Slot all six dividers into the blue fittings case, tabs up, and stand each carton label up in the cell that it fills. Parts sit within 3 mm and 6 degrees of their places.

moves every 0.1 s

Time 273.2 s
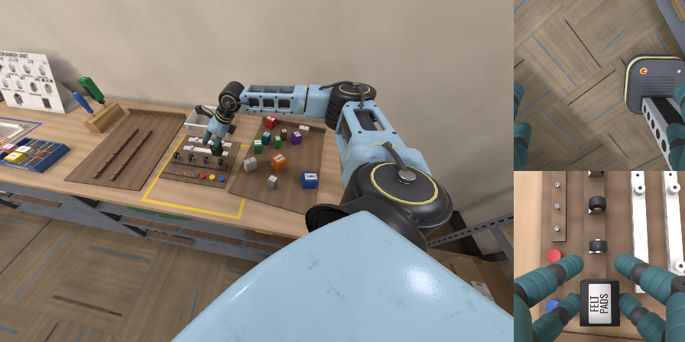C553 R459615372452588509519500598023t518480631i519519631m481522632r481478631e558558341 L370565220500600500574500567112t519566631i519434631m481434631r481566631e404532155 E459553

hold
Rm500478493
Rm500478492r500522492
Rm500477492
Rr500523492
hold
Rm500477491r500524491 B503503500
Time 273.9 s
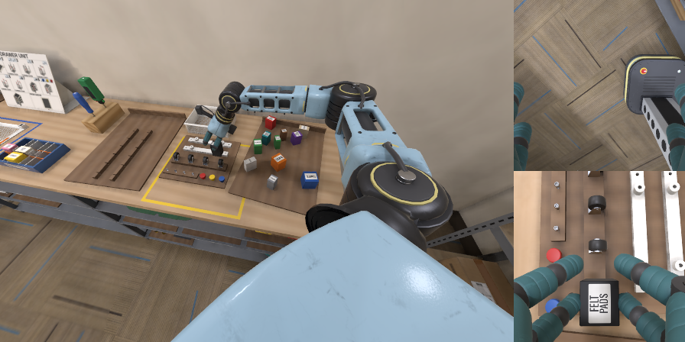C553 R460615372452587509519500598023t518480631i519519631m481522632r481478632e558558341 L370565220500600500574500567112t519566631i519434631m481434631r481566631e404532155 E459553

Rm500476491 B512510500
B524519500
Rm500475490r500525490 B535528500
B540533500
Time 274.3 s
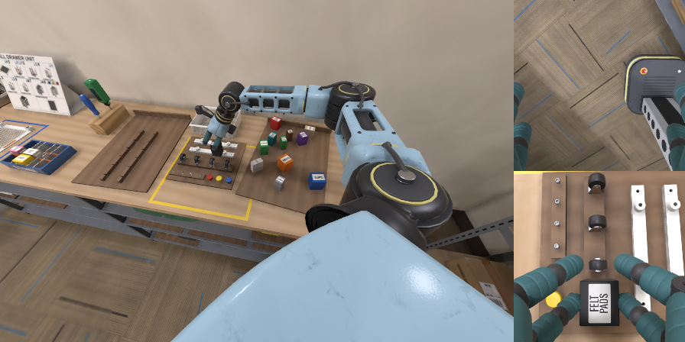C553 R458615372452587509519500598023t518480631i519519631m481522632r481478632e555558341 L370564220500600500574500567112t519566631i519434631m481434631r481566631e402532155 E458553

B540533500
Rm500474489r500526489 B535528500
B526520500
Rr500527489 B513510500
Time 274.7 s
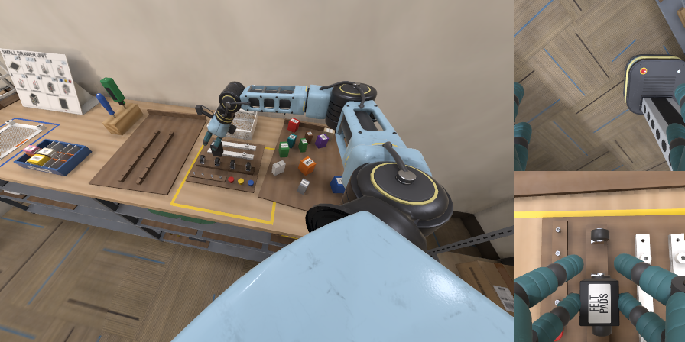C553 R460615372453588509519500598023t518480631i519519631m481522632r481478632e559558341 L371566220501600500574499567112t519566631i519434631m481434631r481566631e405533155 E459553

Rm500473488
hold
Rr500528488
Rm500473488
